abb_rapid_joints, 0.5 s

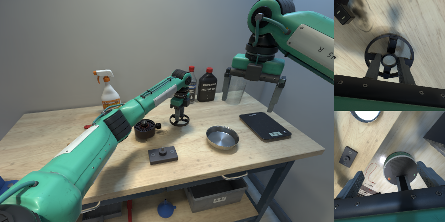R joints 104 1 -74 67 -84 110 -111, 605 82 335, 0 0 -100, 0 -100 0, 110. L joints 73 30 -53 51 60 -101 -78, 778 379 76, 0 0 -100, 100 -1 0, 34. Torso joints 656. Camera 133 50 568, 71 45 -54, 53 -85 0
T_ROB_R: MoveAbsJ [103.7,0.7,-73.5,67.0,-83.5,110.4,-110.7], vmax, fine, tool0;
T_ROB_R: g_MoveTo 110.0;
T_ROB_L: MoveAbsJ [73.2,30.4,-52.8,50.7,59.9,-101.1,-78.0], vmax, fine, tool0;
T_ROB_L: g_MoveTo 33.8;
Set_torso [655.6];

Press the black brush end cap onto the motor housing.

T_ROB_R: MoveAbsJ [103.9,0.7,-73.5,66.7,-83.4,110.5,-110.8], vmax, fine, tool0;
T_ROB_L: MoveAbsJ [73.5,44.3,-52.5,68.5,68.4,-108.5,-73.6], vmax, fine, tool0;
T_ROB_L: g_MoveTo 24.3;
Set_torso [653.2];
